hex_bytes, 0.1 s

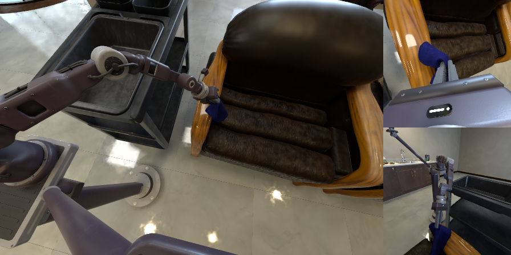R 134 592 386, 58 79 19, 80 -53 -27, 9. Camera 1360, 0 93 36, 100 0 0

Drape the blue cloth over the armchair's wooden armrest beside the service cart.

8077477CF86F7A77F6F4C
